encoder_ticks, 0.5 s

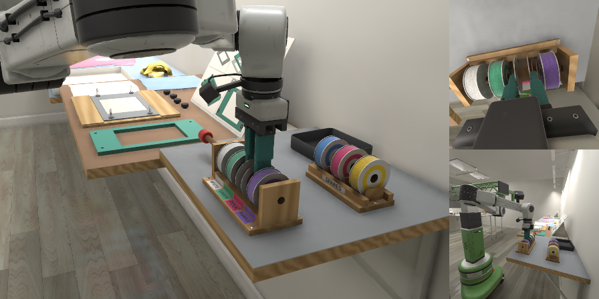R joints 77 105 -91 142 99 -78 61, 679 -99 83, 0 0 -100, 5 -100 0, 24. Torso joints 355. Camera 381 -721 383, 33 87 -37, 94 -35 1
2930,3239,1017,3663,3173,1158,2739,24,355

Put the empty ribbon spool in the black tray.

2940,3266,1074,3653,3236,1143,2724,13,355
